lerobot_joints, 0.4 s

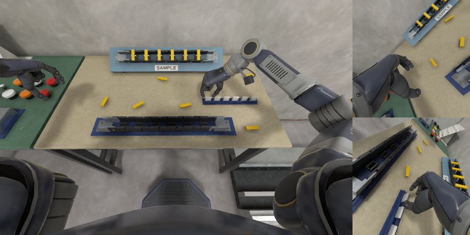R joints 43 78 -82 72 109 -77 -65, 522 -151 899, 0 0 -100, -1 100 0, 19, tips 15 23 124, 15 70 125, 6 44 74, -10 40 66, -21 39 60. L joints 90 81 -61 97 87 -83 -6, 433 437 1032, 0 0 -100, -98 17 0, 64, tips 15 -7 125, 24 -86 126, 6 -86 126, -10 -40 66, -21 -40 59. Torso joints 528. Base. Head 0 58. Camera 102 1 1374, 53 0 -85, 0 -100 0
{"right_j1.pos": 42.8, "right_j2.pos": 77.9, "right_j3.pos": -82.1, "right_j4.pos": 72.3, "right_j5.pos": 109.4, "right_j6.pos": -76.8, "right_j7.pos": -65.4, "right_grip.pos": 19, "right_thumb_x.pos": 14.7, "right_thumb_y.pos": 23.1, "right_thumb_z.pos": 123.9, "right_index_x.pos": 15.1, "right_index_y.pos": 69.9, "right_index_z.pos": 125.3, "right_middle_x.pos": 6.1, "right_middle_y.pos": 43.6, "right_middle_z.pos": 74.3, "right_ring_x.pos": -10.0, "right_ring_y.pos": 40.4, "right_ring_z.pos": 66.2, "right_little_x.pos": -21.2, "right_little_y.pos": 38.9, "right_little_z.pos": 59.8, "left_j1.pos": 90.0, "left_j2.pos": 80.8, "left_j3.pos": -61.2, "left_j4.pos": 97.4, "left_j5.pos": 87.5, "left_j6.pos": -82.6, "left_j7.pos": -6.0, "left_grip.pos": 67, "left_thumb_x.pos": 14.9, "left_thumb_y.pos": -7.3, "left_thumb_z.pos": 124.5, "left_index_x.pos": 23.8, "left_index_y.pos": -86.4, "left_index_z.pos": 125.5, "left_middle_x.pos": 6.2, "left_middle_y.pos": -86.4, "left_middle_z.pos": 125.8, "left_ring_x.pos": -9.7, "left_ring_y.pos": -40.3, "left_ring_z.pos": 65.9, "left_little_x.pos": -21.5, "left_little_y.pos": -39.5, "left_little_z.pos": 59.4, "t1.pos": 527.9, "forward.pos": 0.0, "left.pos": 0.0, "turn_left.pos": 0.0, "pan.pos": 0.1, "tilt.pos": 58.0}

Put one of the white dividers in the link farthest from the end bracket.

{"right_j1.pos": 42.8, "right_j2.pos": 76.6, "right_j3.pos": -82.5, "right_j4.pos": 72.0, "right_j5.pos": 108.5, "right_j6.pos": -76.2, "right_j7.pos": -66.2, "right_grip.pos": 20, "right_thumb_x.pos": 14.5, "right_thumb_y.pos": 22.9, "right_thumb_z.pos": 123.9, "right_index_x.pos": 14.6, "right_index_y.pos": 70.4, "right_index_z.pos": 124.8, "right_middle_x.pos": 5.8, "right_middle_y.pos": 43.7, "right_middle_z.pos": 73.9, "right_ring_x.pos": -10.1, "right_ring_y.pos": 40.4, "right_ring_z.pos": 66.8, "right_little_x.pos": -20.5, "right_little_y.pos": 38.9, "right_little_z.pos": 59.7, "left_j1.pos": 90.0, "left_j2.pos": 80.7, "left_j3.pos": -61.2, "left_j4.pos": 97.4, "left_j5.pos": 87.5, "left_j6.pos": -82.6, "left_j7.pos": -6.0, "left_grip.pos": 67, "left_thumb_x.pos": 14.9, "left_thumb_y.pos": -7.5, "left_thumb_z.pos": 124.5, "left_index_x.pos": 23.8, "left_index_y.pos": -86.6, "left_index_z.pos": 125.5, "left_middle_x.pos": 6.1, "left_middle_y.pos": -86.6, "left_middle_z.pos": 125.9, "left_ring_x.pos": -9.7, "left_ring_y.pos": -40.3, "left_ring_z.pos": 66.0, "left_little_x.pos": -21.3, "left_little_y.pos": -39.5, "left_little_z.pos": 59.4, "t1.pos": 527.9, "forward.pos": -0.1, "left.pos": 0.1, "turn_left.pos": 0.0, "pan.pos": -0.1, "tilt.pos": 57.9}
